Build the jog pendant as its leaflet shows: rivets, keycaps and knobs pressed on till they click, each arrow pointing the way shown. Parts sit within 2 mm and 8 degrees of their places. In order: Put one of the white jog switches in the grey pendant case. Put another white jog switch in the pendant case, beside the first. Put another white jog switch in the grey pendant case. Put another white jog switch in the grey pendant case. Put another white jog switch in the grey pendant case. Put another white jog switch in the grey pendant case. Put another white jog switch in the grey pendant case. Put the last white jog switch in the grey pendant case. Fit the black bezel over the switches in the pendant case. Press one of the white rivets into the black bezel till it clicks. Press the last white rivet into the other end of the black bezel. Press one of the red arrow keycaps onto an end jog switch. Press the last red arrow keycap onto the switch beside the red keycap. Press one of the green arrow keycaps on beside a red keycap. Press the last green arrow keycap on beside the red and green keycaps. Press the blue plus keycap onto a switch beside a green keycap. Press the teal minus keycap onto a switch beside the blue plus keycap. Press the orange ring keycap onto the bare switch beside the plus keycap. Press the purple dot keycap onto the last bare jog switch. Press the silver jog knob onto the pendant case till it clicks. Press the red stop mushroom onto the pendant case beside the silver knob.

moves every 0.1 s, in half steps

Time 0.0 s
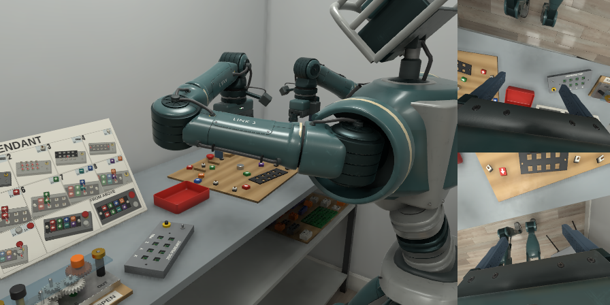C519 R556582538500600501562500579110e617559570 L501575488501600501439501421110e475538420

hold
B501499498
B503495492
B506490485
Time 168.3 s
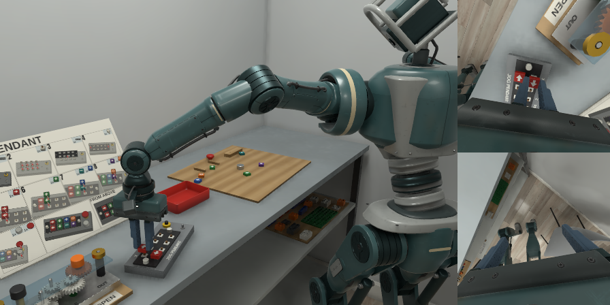C519 R665582604500600501599500517110e732559588 L449619443499600498403499525020e515530456

L500500500
hold
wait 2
L500504500
L500508500
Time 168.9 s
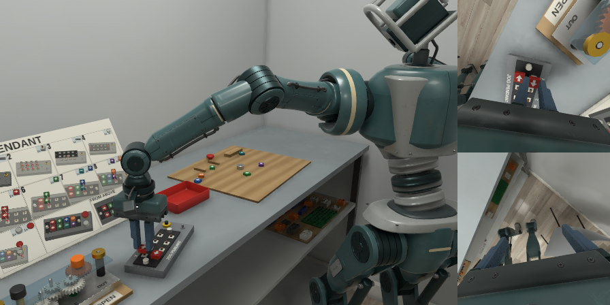C519 R665582604500600501599500517110e732559588 L449619443498600499403499525020e515530456

L500510500
L500508500
hold
hold
hold
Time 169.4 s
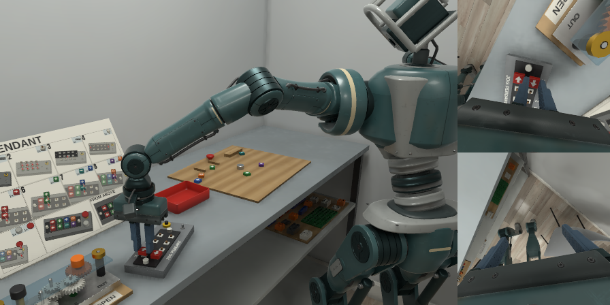C519 R665582604500600501599500517110e732559588 L449620443498600499403499525020e515531456

L500500500502500500515
L500500500502500500508
hold
hold
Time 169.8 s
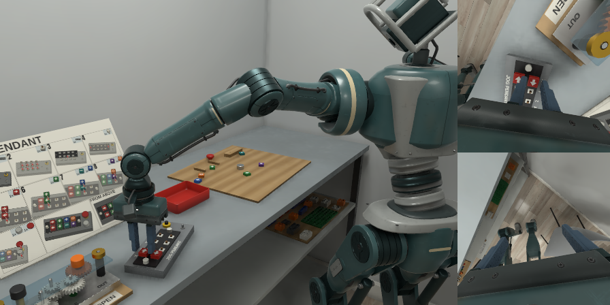C519 R665582604500600501599500517110e732559588 L449620443499600499403499525029e515532456

hold
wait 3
L500496500
L500494500
L500494500
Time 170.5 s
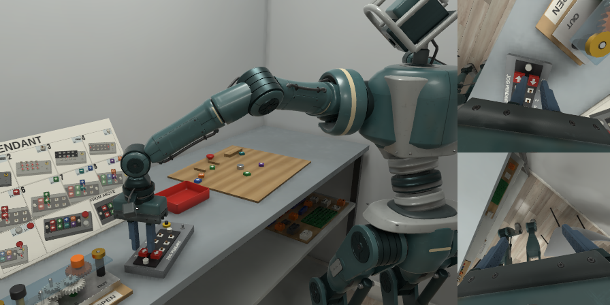C519 R665582604500600501599500517110e732559588 L449620443499600499403499525028e515531456

hold
hold
L500500500500500500480
hold
hold
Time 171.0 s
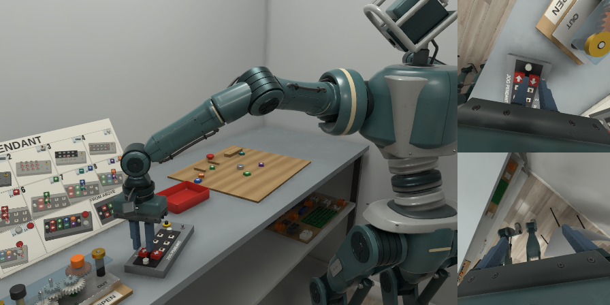C519 R665582604500600501599500517110e732559588 L449619443499600499403499525017e515531456

hold
hold
hold
hold
L500504500
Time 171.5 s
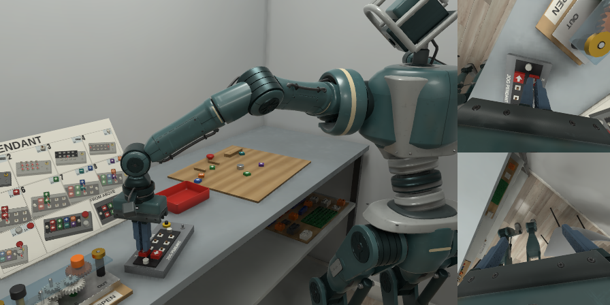C519 R665582604500600501599500517110e732559588 L449619443499600499403499525006e515531456

L500508500
L500510500
L500510500
hold
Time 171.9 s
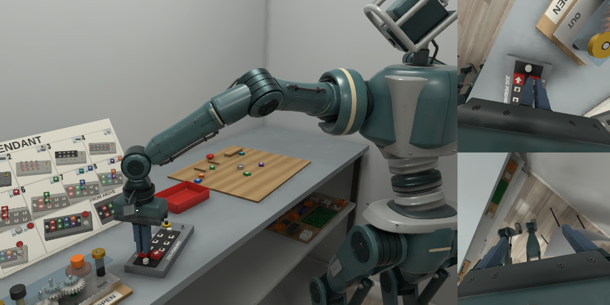C519 R665582604500600501599500517110e732559588 L449621443498600499403499525006e515532456

hold
hold
L500496500
L500486500
L501478504
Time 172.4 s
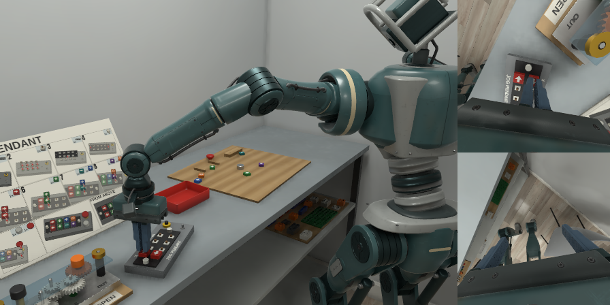C519 R665582604500600501599500517110e732559588 L449619443499600499403499525006e515531456

L504478511500502500530
L510486537500510500500
L515496564500516500500
L521500586500520500500e506466509
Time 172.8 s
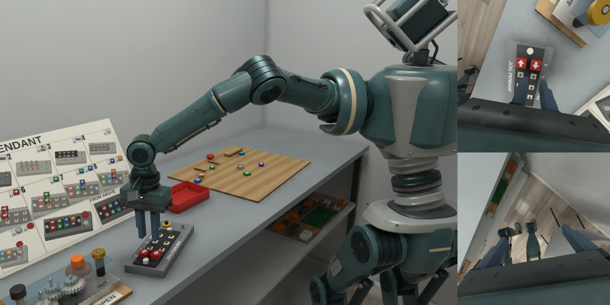C519 R665582604500600501599500517110e732559588 L451617453498600499406499533029e516525457

L522500596500524500500e504468511
L523498601502526500500e499470516
L524500605502526500500e494474521
L524500605500524500500e490478524
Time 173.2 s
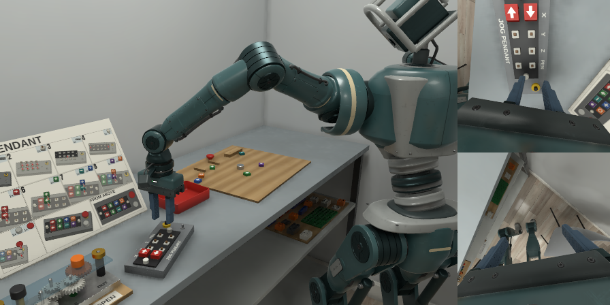C519 R665582604500600501599500517110e732559588 L455617472498600500412498548036e516518460

L526500603500524498500
L523500601500524498500
L524502603502526500500
L524500603502526500500
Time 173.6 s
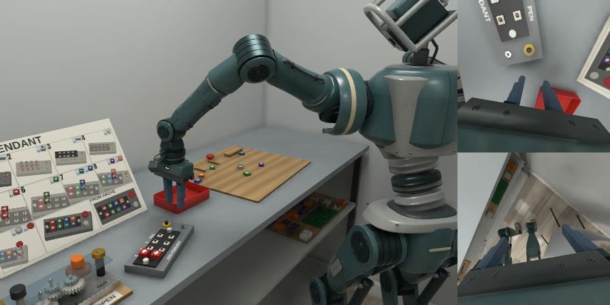C519 R665582604500600501599500517110e732559588 L461617497499600500424499565036e513515467

L523500601500524500500e479502530
L524500603500524500500e477508530
L524500603500526500500e475514531
L524500603500526500500
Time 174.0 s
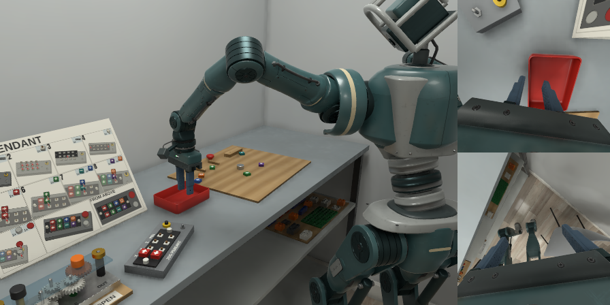C519 R665582604500600501599500517110e732559588 L466617519498600499438499578036e508516474

L524500603500526500500
L522500604502526500500
L522500604502524500500
L522500604500524500500
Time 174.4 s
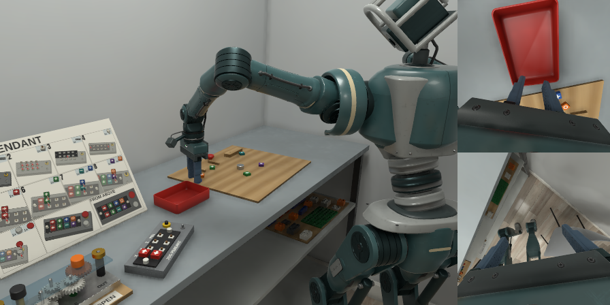C519 R665582604500600501599500517110e732559588 L471617541499600500453499588036e501522482

L524500603500526500500
L524500605500526500500
L522500604500524500500
L522500606500526500500
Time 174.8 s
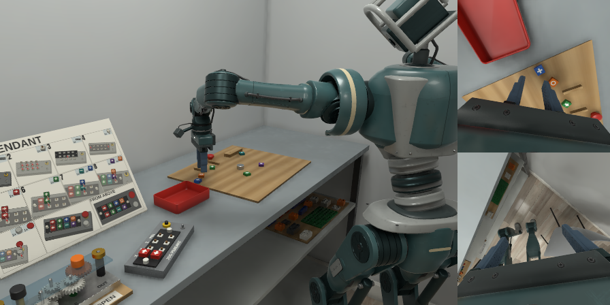C519 R665582604500600501599500517110e732559588 L476617563499600499470500595036e495537493

L522500606502526502500
L522500606502526502500
L522502604500524502500e504596584
L522514594500522500500
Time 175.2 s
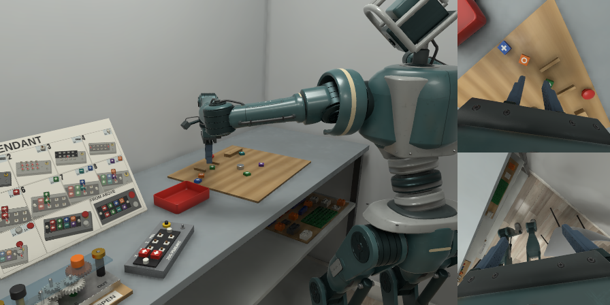C519 R665582604500600501599500517110e732559588 L480617585499600500488500599036e493559509

L517524578500518500500
L512532547500512500500
L506532521
L501522506
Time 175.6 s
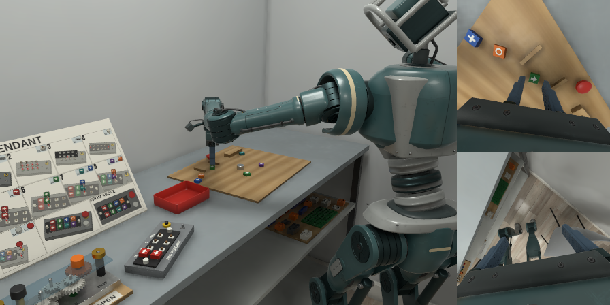C519 R665582604500600501599500517110e732559588 L483623594499600500495500600036e496568520

L498512500
L500504500
hold
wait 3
L500506500500504500500
